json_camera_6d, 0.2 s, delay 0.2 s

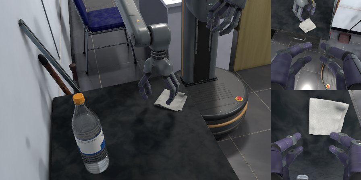R 96 25 1178, 4 87 50, 91 18 -38, 80, tips 23 -50 176, 22 49 176, -22 50 176, -22 -49 176. L 345 -264 1217, -45 82 35, -40 -53 75, 23, tips 22 21 176, 22 -21 176, -22 -21 176, -22 21 176. Camera 817, -10 -78 -62
{"right": {"position": [0.096, 0.025, 1.178], "rotation": [0.417, -0.468, 0.779, 0.908, 0.179, -0.379], "gripper": 0.080, "thumb": [0.023, -0.050, 0.176], "index": [0.022, 0.049, 0.176], "middle": [-0.022, 0.050, 0.176], "ring": [-0.022, -0.049, 0.176]}, "left": {"position": [0.345, -0.264, 1.217], "rotation": [-0.801, -0.197, -0.565, -0.396, -0.535, 0.747], "gripper": 0.023, "thumb": [0.022, 0.021, 0.176], "index": [0.022, -0.021, 0.176], "middle": [-0.022, -0.021, 0.176], "ring": [-0.022, 0.021, 0.176]}}

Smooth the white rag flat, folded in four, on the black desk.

{"right": {"position": [0.127, 0.048, 1.168], "rotation": [0.411, -0.454, 0.791, 0.912, 0.219, -0.348], "gripper": 0.061, "thumb": [0.023, -0.039, 0.175], "index": [0.022, 0.035, 0.175], "middle": [-0.022, 0.035, 0.175], "ring": [-0.022, -0.035, 0.175]}, "left": {"position": [0.346, -0.264, 1.217], "rotation": [-0.800, -0.197, -0.566, -0.396, -0.536, 0.746], "gripper": 0.023, "thumb": [0.022, 0.021, 0.176], "index": [0.022, -0.021, 0.176], "middle": [-0.022, -0.021, 0.176], "ring": [-0.022, 0.021, 0.176]}}
